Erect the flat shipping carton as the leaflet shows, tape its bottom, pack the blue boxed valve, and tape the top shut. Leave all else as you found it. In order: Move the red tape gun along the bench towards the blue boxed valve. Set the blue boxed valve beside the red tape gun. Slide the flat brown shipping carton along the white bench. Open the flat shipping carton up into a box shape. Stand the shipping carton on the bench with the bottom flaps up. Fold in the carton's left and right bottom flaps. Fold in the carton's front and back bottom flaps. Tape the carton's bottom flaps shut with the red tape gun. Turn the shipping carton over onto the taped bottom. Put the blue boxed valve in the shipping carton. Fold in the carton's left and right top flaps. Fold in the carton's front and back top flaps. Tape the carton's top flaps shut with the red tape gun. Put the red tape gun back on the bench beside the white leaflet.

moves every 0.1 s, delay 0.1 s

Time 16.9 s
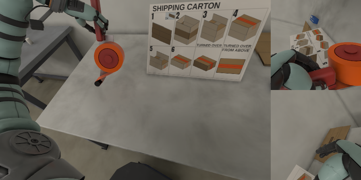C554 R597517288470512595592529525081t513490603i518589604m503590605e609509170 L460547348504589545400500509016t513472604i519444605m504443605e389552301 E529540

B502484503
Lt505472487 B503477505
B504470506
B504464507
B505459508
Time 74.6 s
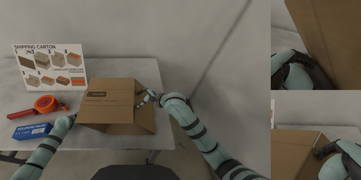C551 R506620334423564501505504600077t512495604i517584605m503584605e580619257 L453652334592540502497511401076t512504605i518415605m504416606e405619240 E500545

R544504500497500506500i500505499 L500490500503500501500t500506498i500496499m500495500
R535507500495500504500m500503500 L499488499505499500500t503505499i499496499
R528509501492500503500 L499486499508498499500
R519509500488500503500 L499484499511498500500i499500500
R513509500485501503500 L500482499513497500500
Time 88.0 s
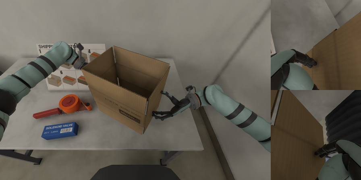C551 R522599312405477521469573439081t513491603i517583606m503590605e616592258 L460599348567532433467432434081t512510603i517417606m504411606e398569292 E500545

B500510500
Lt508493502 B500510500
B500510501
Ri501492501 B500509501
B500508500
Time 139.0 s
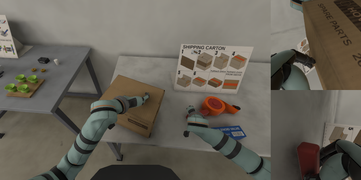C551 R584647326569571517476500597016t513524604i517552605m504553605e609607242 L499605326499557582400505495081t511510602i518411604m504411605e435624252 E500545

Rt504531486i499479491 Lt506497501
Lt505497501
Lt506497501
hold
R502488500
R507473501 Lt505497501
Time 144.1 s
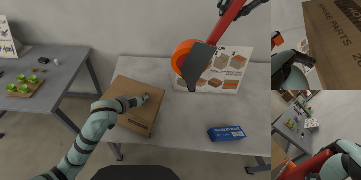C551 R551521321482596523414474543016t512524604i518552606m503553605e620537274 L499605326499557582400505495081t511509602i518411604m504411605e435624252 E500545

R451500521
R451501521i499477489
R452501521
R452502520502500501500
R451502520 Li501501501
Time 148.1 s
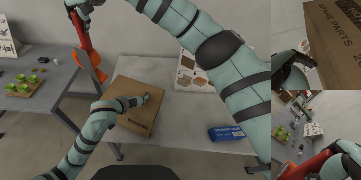C551 R455539347481596523413473542016t512523604i515552605m503553605e546537307 L499604326499557582400506495080t510508602i517419606m504411605e435624252 E500545

Lt503498501
Li503504501
Lt506499500
Lt506499500
hold
Li503503501
Li503503500
hold
Rt503529488i501476488 Li503502500
hold
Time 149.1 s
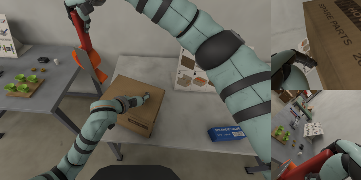C551 R455539346481596523413473542016t512523604i515552605m503553605e546537307 L499604326499557582400506496080t511507602i517419606m504411605e435624252 E500545

hold
hold
hold
Li503503501
hold
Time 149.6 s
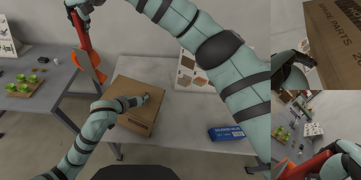C551 R455539346481596523413473542016t511523604i518551605m503553605e546537307 L499604326499557582400505495080t511507602i517418606m504411605e435624252 E500545

Li503504501
hold
Rt505530488i498478489
Li503503500
hold
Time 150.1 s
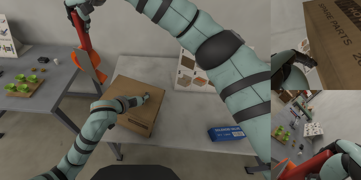C551 R455539346481596523413473542016t511523604i518551605m503553605e546537307 L499604326500557582400506496080t511507602i517419606m504411605e435624252 E500545

hold
Li503505502
Li503506502
hold
Li503504500
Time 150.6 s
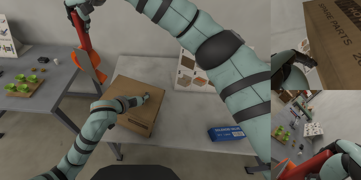C551 R455539346481596523413473542017t511523604i518551605m503553605e546537307 L499604326499557582400506496080t511507602i517419606m504411605e435624252 E500545

Rt506530487i498477488 Li503503500
Li503502500
Li503503501
Li503502501
hold
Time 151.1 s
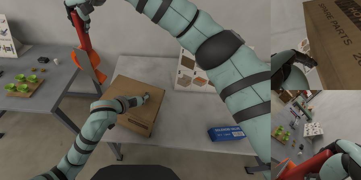C551 R455539347481596523413473542017t512523604i518551605m503553605e546537307 L499604326499557582400506496080t511508602i517419606m504411605e435624252 E500545

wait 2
Li503502500
hold
Lt502499500i503501500
Lt505499500
Lt502499500i503502501
Lt505499501
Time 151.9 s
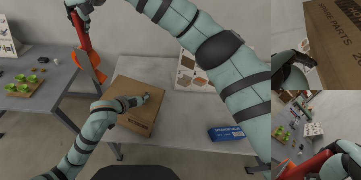C551 R455539347481596523413473542017t513523604i518551605m503553605e546537307 L499604326499557582400506495080t511507602i517418606m504411605e435624252 E500545

Lt502499500i503502500
hold
Lt502499500i503501500
Li503503501
Li503504502
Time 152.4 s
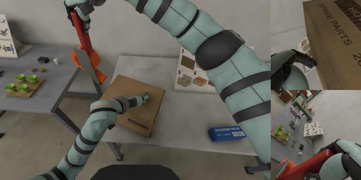C551 R455539347481596523413473542017t513523604i518551605m503553605e546537307 L499604326499557582400506495080t511507602i517418606m504411605e435624252 E500545

Li503503501
Li503502500
Li503501500
Li503498499
Li503496499
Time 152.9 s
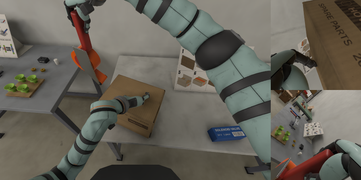C551 R455539347481596523413473542017t513523604i518551605m503553605e546537307 L499604326499557582400506495080t510508602i517420607m504411605e435624252 E500545

Li504494498
Li504493498
Li504492497
Li504491497
Li504490496
Li504490496
Li504491496
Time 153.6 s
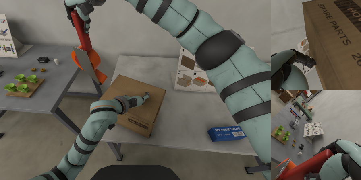C551 R455539347481596523413473542017t513523604i518551605m503553605e546537307 L499605326499557582400505495081t510506602i518414605m504411605e436624252 E500545

Li503492497
Lt507500500i503493497
hold
hold
Rt506530488i498476487m501490496 Lt505500500i502498499
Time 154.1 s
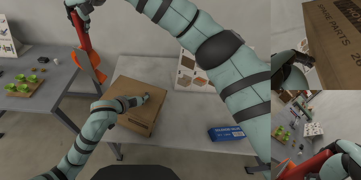C551 R455539346481596523413473542017t513523604i518551605m503553605e546537307 L499605326499557582400505495081t510507602i519408603m504411605e436624252 E500545

Lt505500501i501498499
Lt507500501
Li501499500
hold
Li501499500
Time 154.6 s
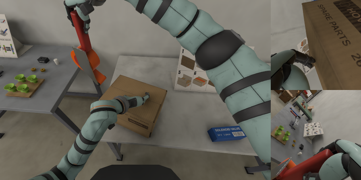C551 R455539346481596523413473542016t515522605i519551605m505552605e546537307 L499605326499557582400505495081t510507603i519409603m504411605e435624252 E500545

R502501499
R504516500497499498500t503531487m499492496 L501502499i500501500e493498502
R506530501494499496500 L501503499e489497505
R507529501494499493500 Le489497505
R507521499493499490500 L500503500i501500500e490497505
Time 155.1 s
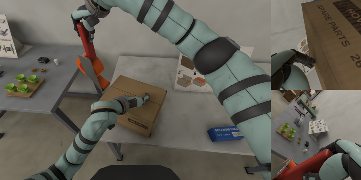C551 R457550347486598517412480542016t515522605i518551605m503551605e547541307 L499605326499557582400505496081t510507603i517410604m504411605e433623253 E500545

R506513498493500488500 Li502500500e490497505
R506507497493500486500
R506502496492500485500t502531487m501494498 L500503500t507499500e494499503
R506499496493500485500
R505497497496500491500 Li503501501
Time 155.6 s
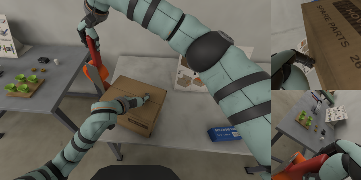C551 R461556346510599503410508543016t515522605i518551605m504551604e540537306 L499605326499556583400505496081t509507603i516410604m504411605e430622256 E500545

hold
Rt501529488m500491497
Li504502501
L500503500
Li504503501
R503496498
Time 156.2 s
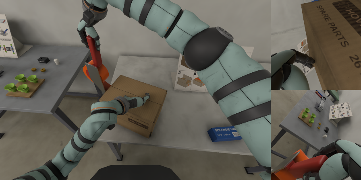C551 R462556345513599502410511542017t515523604i519552605m504553605e538535305 L499605326499557583400505496081t509507603i517409604m504411605e430622256 E500545

R506489497500500499500
R510483495501500501500 Li505504502
R513482494501501503500 Li505505502
R515483494502501505500
R515486493502500505500 Li505505502
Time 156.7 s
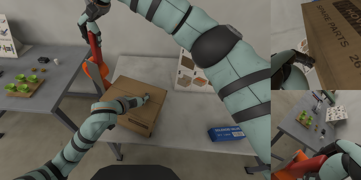C551 R464551344508600504410506543017t515523604i518552605m504553605e544534306 L499605326499556583400505495081t509507603i517409603m504411605e430622256 E500545

R515488493502500505500 Li505506502
R515490493502500505500
R515493493502500505500
R514494493502500505500 Li505506502
R514495493502500504500
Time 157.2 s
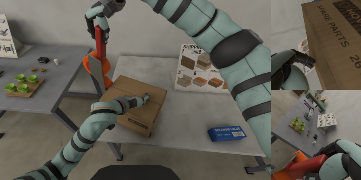C551 R471546341495599511410491543017t514523605i518552605m504552605e557537308 L499605326500556583400506496081t509507602i517410604m504411605e429622256 E500545

R513496493501500504500t501529488m500493498 Li505507502
R513496493501500504500
R514498493501500503500
R515499493501500503500 Li505507502
R515499492501500503500 Li505508502
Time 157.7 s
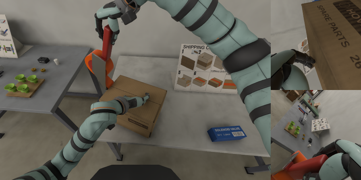C551 R478545338486598515412480543017t514523605i518551605m504552605e568542308 L499605326500556583400506496081t509507602i517410603m504411605e429622256 E500545

R516499492501500503500
R516500492502499503500 Li505510503
R515501493501499502500 Li505511503
R509501496500500501500 Li505513504
Li505514504
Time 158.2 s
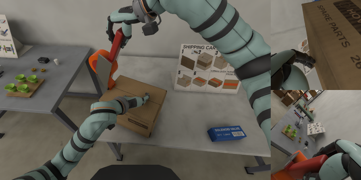C551 R486545334477596519413471541017t514523605i518551605m504552605e578547306 L499605326500556583400506496081t510508602i518411604m504411605e429622256 E500545

Li504514503
Li504515503
Rt500530488
hold
hold
hold
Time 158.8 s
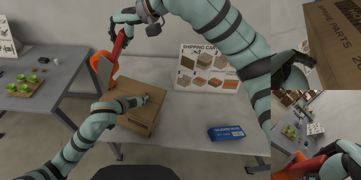C551 R486545334477595519414471541017t514523605i518551605m504552605e579548306 L499605326500556583400507496081t510509602i518414605m504411605e429622256 E500545

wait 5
R510501495500500500500
R519502491501500501500e518510494 L499503501
R521502491501500501500 L502499501e501497506
R518502492500500501500 L503494500t504498500e500495511
R514501493500500501500 L502492498499502501500
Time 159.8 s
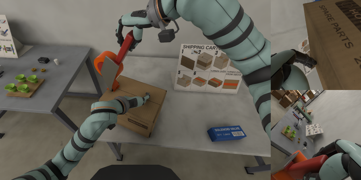C551 R493546331474594521415468541017t514523605i518551605m504552605e585551303 L500604326500557582400506496081t513508602i519417606m504411605e429622257 E500545

R511500493 L500490494500506501500t499502501i502505501
R509500493 L496490490500509500500t499504501i498492499
R509500493500500499500 L492493487500512500500t498504501i497486498
R509500493 L488497486500515500500t501502500i496487497
R510500494 L486500486500517500500t499501500i498492498
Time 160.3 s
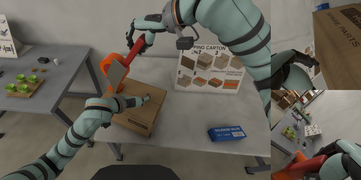C551 R500546327472594521416465541017t514523605i518551605m504552605e593553299 L499601322510557582401505509081t514510603i520419607m504411605e423619261 E500545

R512500494500500500500 L487504486500516500500t499500500e466489496
R515501492 L489507488499514500500e472491493
R520501489500499500500 L491508490499511500500
R524501487500499500500 L494508492500508500500
R528501486500500500500 L497507495500506500500
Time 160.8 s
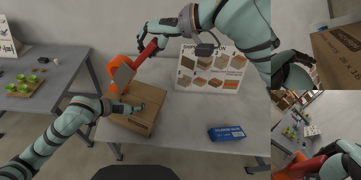C551 R508547323470593522416463540017t514523605i518551605m504552605e601555294 L494604315532557576407505535081t513511603i518411604m504411605e406613258 E500545

R531502485500500500500 L499506497
R533502484500500500500e527508473 L499504499500501500500
R535502483501500501500 Lt504500500
R535502483 L500502500
R535502483500500500500 Lt506500501
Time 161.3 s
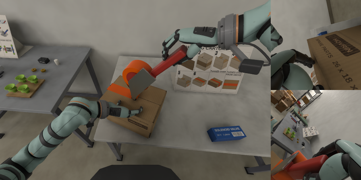C551 R525548316466591524418459539017t514523605i518551605m504552605e616560280 L493606314536557574409505541081t509511603i515411604m504411605e402612257 E500545

R534502483500500501500e521511463 Lt507499501
R534502483e517514464 Lt508499501i504500500
R535502483500499500500e513514464 Lt509499501
R533502484500499501500e509518467 Li505500500
R523503488502500505500 Lt510499501
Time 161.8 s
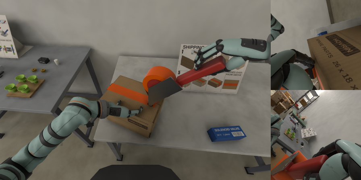C551 R545549306463589526419455538017t513523605i518551605m504552605e627568258 L493606314536557574409505541081t509511603i516411604m504411605e402612257 E500545

R512503494504500509500 Li505500500
R508503497505500511500m500494498 Lt510499501i506500500
R507504496506500512500 Lt511499501
R508504495506500512500 Li506501500
R509504495506500513500 Lt512498501i506502501
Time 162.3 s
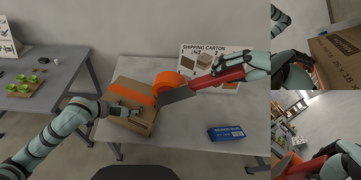C551 R553551303447578533429438534016t509523604i519550605m504553606e623588248 L493606314536557574409505541081t510511603i516411604m504411605e402612258 E500545

R509504495506500513500t508530488m500491497 Li506504502
R508503495506500512500 Lt512498501i506506502
R505501497503500507500t513529488m500489495 Lt512498501i506507502
R501498499501500502500 Lt512498501i506508502
Lt512497501i505509502
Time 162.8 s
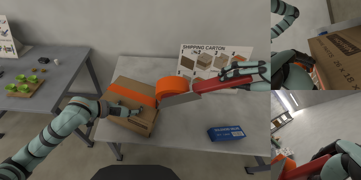C551 R557554301433562540444422527016t505524604i519549604m504555607e612605241 L493605314537556574409505541081t511512603i517412604m504411605e402612258 E500545

R499498499t514529488i498478488 Lt512496501i505509502
R501499499500500501500 Li505511503
R508500495501500502500 Lt513495501i505512503
R516501491501500503500e494509487 Li504514504
R521502489502500504500 Li504514503
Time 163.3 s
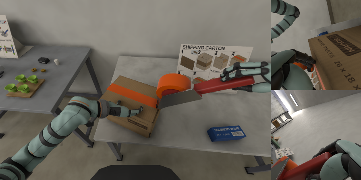C551 R559554300432561541445421526016t510523604i518550605m504553606e612605239 L493605314537556574409506541081t512512602i518412604m504411605e402612258 E500545

R520504490502500504500 Lt514494502
R513510493502500504500t507530488m500492497 Lt515494502
R507518496502499505500 L498505501t515493502
R504521497502499505500 Lt513492502
R503520498502500506500 L498505501499499501500
